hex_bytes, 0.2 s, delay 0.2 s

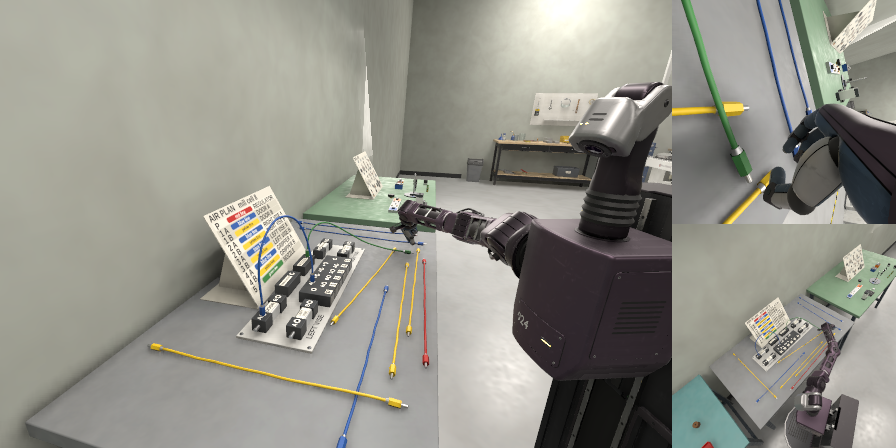R 316 499 1278, 40 91 5, -13 0 99, 10, tips 15 23 91, 15 55 92, 6 36 63, -8 34 55, -17 33 50. Base. Camera 541, 1 31 95, 100 -2 0

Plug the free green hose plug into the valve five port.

8847D88378548038B5E21800800800800800800800800800800800800800800800800800800
